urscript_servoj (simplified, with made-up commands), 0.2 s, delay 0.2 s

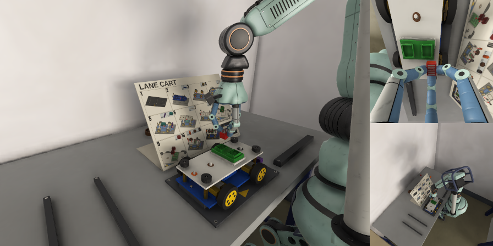R joints -45 -10 129 -11 54 80, 214 204 137, 1 -1 -100, 87 -49 1, 12, tips 0 -16 146, 14 9 146, -7 5 143. Torso joints 165. Base. Camera -92 631 360, 71 -60 -37, -64 -76 0
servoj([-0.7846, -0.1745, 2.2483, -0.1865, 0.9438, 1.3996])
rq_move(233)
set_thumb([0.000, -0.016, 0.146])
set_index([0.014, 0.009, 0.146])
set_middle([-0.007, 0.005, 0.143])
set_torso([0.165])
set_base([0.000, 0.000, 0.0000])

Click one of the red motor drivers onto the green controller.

servoj([-0.8755, -0.1199, 2.2010, -0.1889, 0.9447, 1.5108])
rq_move(255)
set_thumb([0.001, 0.000, 0.137])
set_index([0.002, -0.009, 0.135])
set_middle([-0.009, 0.004, 0.144])
set_base([0.000, 0.000, 0.0001])
